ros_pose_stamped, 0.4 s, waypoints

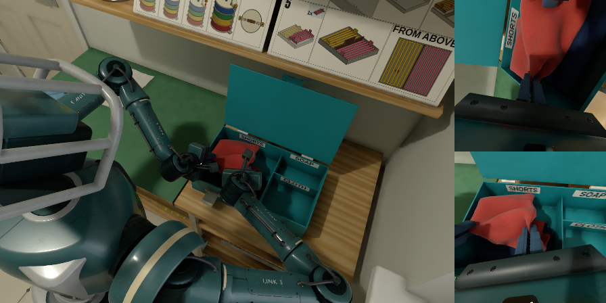R 462 -144 861, 71 23 -66, 42 -90 14, 4. L 439 -17 853, 76 -1 -65, -65 -15 -75, 4. Base. Camera 7 -378 1679, 48 33 -82, 57 -82 1
right_pose: {position: {x: 0.4619, y: -0.1444, z: 0.8611}, orientation: {x: -0.883, y: -0.225, z: -0.411, w: 0.026}}
right_gripper: {position: 0.0035}
left_pose: {position: {x: 0.4388, y: -0.0167, z: 0.8534}, orientation: {x: -0.687, y: 0.595, z: -0.319, w: 0.269}}
left_gripper: {position: 0.0043}
base: {forward: 0.0000, left: 0.0000, turn_left: 0.000}

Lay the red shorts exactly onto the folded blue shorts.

right_pose: {position: {x: 0.4418, y: -0.1473, z: 0.8488}, orientation: {x: -0.903, y: -0.227, z: -0.364, w: 0.027}}
right_gripper: {position: 0.0000}
left_pose: {position: {x: 0.4171, y: -0.0203, z: 0.8405}, orientation: {x: -0.704, y: 0.606, z: -0.287, w: 0.233}}
left_gripper: {position: 0.0000}
base: {forward: 0.0000, left: 0.0002, turn_left: 0.000}
